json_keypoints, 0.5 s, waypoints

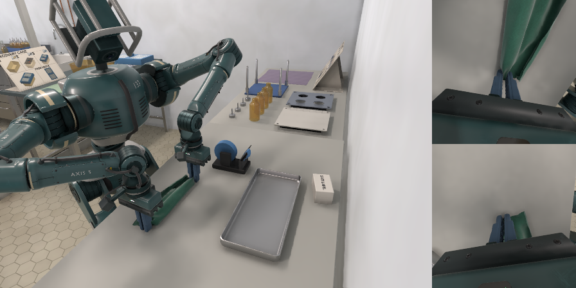R 410 -189 893, -2 0 -100, -98 -17 2, 5. L 364 55 893, -2 -1 -100, -98 -17 2, 8. Base. Camera 933 -485 1440, -57 67 -48, 77 63 -5
{"right": {"points": [412.5, -188.8, 1013.4, 422.2, -186.7, 893.2, 398.1, -191.0, 893.7]}, "left": {"points": [366.4, 55.7, 1012.8, 350.3, 52.4, 893.1, 378.0, 57.3, 892.6]}, "base": [0.0, 0.0, 0.000]}

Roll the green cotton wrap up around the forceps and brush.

{"right": {"points": [412.3, -188.5, 1012.4, 420.7, -187.0, 892.3, 399.6, -190.7, 892.7]}, "left": {"points": [366.4, 56.8, 1010.8, 354.3, 54.2, 891.1, 374.0, 57.6, 890.7]}}
